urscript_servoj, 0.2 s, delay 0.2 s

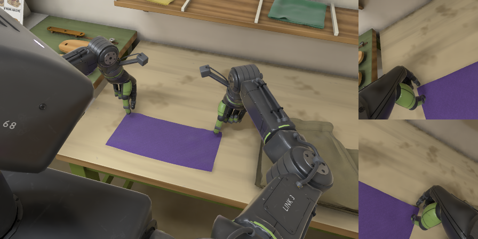R joints 68 24 -65 60 62 -74 40, 620 -154 31, -32 20 -92, 94 -7 -34, 14, tips 15 26 124, 15 67 126, 6 43 74, -10 40 66, -21 39 60. L joints 66 20 -60 60 56 -76 41, 621 128 31, -32 -20 -93, -94 -6 34, 14, tips 15 -26 125, 15 -67 125, 6 -44 74, -10 -40 66, -21 -39 59. Torso joints 383. Base. Camera -74 -209 696, 71 18 -68, 28 -96 3
servoj([1.1918, 0.4252, -1.1310, 1.0471, 1.0785, -1.2935, 0.6977]) # right
rq_move(218) # right
set_thumb([0.015, 0.026, 0.124]) # right
set_index([0.015, 0.067, 0.126]) # right
set_middle([0.006, 0.043, 0.074]) # right
set_ring([-0.010, 0.040, 0.066]) # right
set_little([-0.021, 0.039, 0.060]) # right
servoj([1.1555, 0.3575, -1.0466, 1.0411, 0.9844, -1.3336, 0.7077]) # left
rq_move(217) # left
set_thumb([0.015, -0.026, 0.125]) # left
set_index([0.015, -0.067, 0.125]) # left
set_middle([0.006, -0.044, 0.074]) # left
set_ring([-0.010, -0.040, 0.066]) # left
set_little([-0.021, -0.039, 0.059]) # left
set_torso([0.383])
set_base([0.000, 0.000, 0.0000])

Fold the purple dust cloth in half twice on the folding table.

servoj([1.1840, 0.4785, -1.1194, 1.1315, 1.0122, -1.1940, 0.6828]) # right
set_middle([0.006, 0.044, 0.074]) # right
servoj([1.1449, 0.4086, -1.0389, 1.1240, 0.9202, -1.2341, 0.6920]) # left
set_thumb([0.015, -0.027, 0.125]) # left
